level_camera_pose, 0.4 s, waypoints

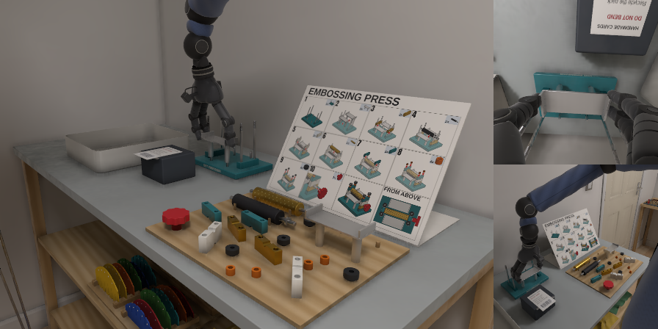R -91 280 1196, 15 98 14, -66 0 75, 111, tips 0 -69 177, 15 65 178, -15 65 178. Base. Camera 389, 0 29 96, 100 0 0
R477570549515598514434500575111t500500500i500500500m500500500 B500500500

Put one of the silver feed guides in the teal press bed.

R477573549515598514433499575096t500534498i500472499m500472499
